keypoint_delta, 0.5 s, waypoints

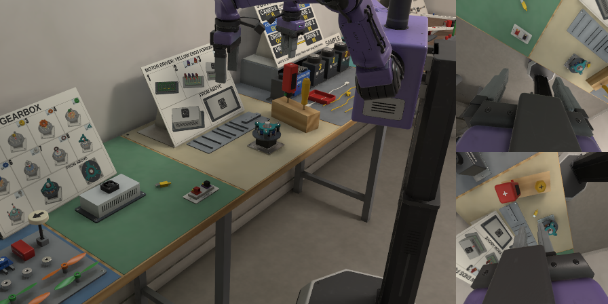R 228 597 1842, 0 100 0, 64 0 -77, 25. L 7 521 1424, 0 100 0, 32 0 95, 94. Base. Camera 895, 1 48 88, 100 -2 0

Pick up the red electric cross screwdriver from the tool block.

R525533588468499538531499463 L500500500
